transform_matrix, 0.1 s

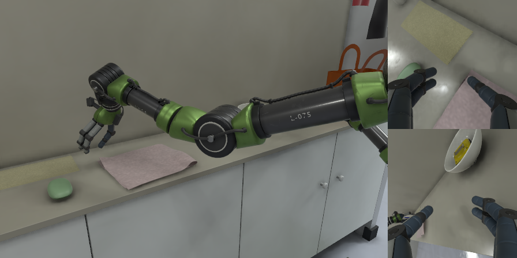R 638 -112 85, 74 52 -42, 0 -63 -77, 70, tips 0 -44 145, 12 43 147, -12 43 147. L 764 598 79, 23 44 -87, 55 -79 -25, 55, tips 0 36 146, 12 -36 147, -12 -37 147. Camera -109 766 436, 80 -49 -35, -53 -85 -1
right matrix: 0.669 -0.002 0.743 0.638 -0.577 -0.632 0.517 -0.112 0.469 -0.775 -0.424 0.085; gripper: 0.070; thumb: 0.000 -0.044 0.145; index: 0.012 0.043 0.147; middle: -0.012 0.043 0.147
left matrix: 0.800 0.554 0.232 0.764 0.422 -0.794 0.438 0.598 0.427 -0.252 -0.869 0.079; gripper: 0.055; thumb: 0.000 0.036 0.146; index: 0.012 -0.036 0.147; middle: -0.012 -0.037 0.147

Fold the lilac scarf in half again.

right matrix: 0.669 -0.001 0.743 0.638 -0.577 -0.632 0.518 -0.112 0.469 -0.775 -0.424 0.085
left matrix: 0.597 0.797 0.090 0.768 0.702 -0.573 0.423 0.576 0.389 -0.189 -0.902 0.073; gripper: 0.047; thumb: 0.000 0.029 0.145; index: 0.012 -0.030 0.146; middle: -0.012 -0.031 0.146
